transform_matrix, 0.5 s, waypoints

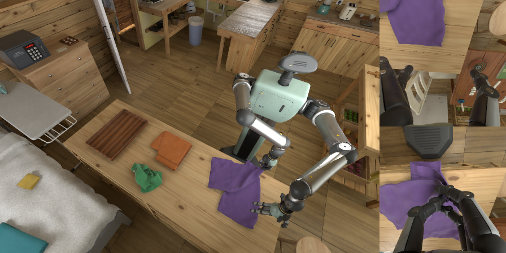R 348 144 143, 0 0 -100, -3 100 0, 0, tips 0 -2 142, 23 -6 142, 0 13 150, -23 -8 141. L 705 241 273, 14 -2 -99, 0 100 -2, 119, tips 0 67 145, 23 -102 130, 0 -69 147, -23 -103 129. Base. Camera 1091 -59 1312, -53 -29 -80, -51 86 2
right matrix: -1.000 -0.031 -0.001 0.348 -0.031 1.000 -0.002 0.144 0.001 -0.002 -1.000 0.143; gripper: 0.000; thumb: 0.000 -0.002 0.142; index: 0.023 -0.006 0.142; middle: 0.000 0.013 0.150; ring: -0.023 -0.008 0.141
left matrix: -0.990 -0.002 0.140 0.705 -0.005 1.000 -0.018 0.241 -0.140 -0.019 -0.990 0.273; gripper: 0.119; thumb: 0.000 0.067 0.145; index: 0.023 -0.102 0.130; middle: 0.000 -0.069 0.147; ring: -0.023 -0.103 0.129
base: 0.000 0.000 0.000

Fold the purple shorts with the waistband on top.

right matrix: -0.967 -0.253 0.008 0.354 -0.252 0.967 0.028 0.105 -0.015 0.025 -1.000 0.150; thumb: 0.000 0.013 0.133; middle: 0.000 -0.011 0.140; ring: -0.023 -0.009 0.141
left matrix: -0.985 -0.030 0.170 0.622 -0.056 0.987 -0.150 0.255 -0.163 -0.157 -0.974 0.259; gripper: 0.088; thumb: 0.000 0.055 0.146; middle: 0.000 -0.048 0.147; ring: -0.023 -0.102 0.129
